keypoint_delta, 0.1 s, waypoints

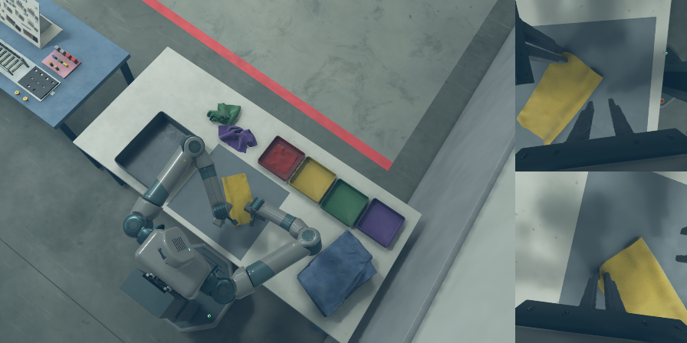R 88 2162 511, -4 100 2, -88 -4 48, 14. L -74 2117 492, 5 99 9, -47 10 -88, 36. Base. Camera 2976, 5 94 34, 100 -5 0

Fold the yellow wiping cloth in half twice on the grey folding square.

R501503500495500501503500497 L500500500 B500500500
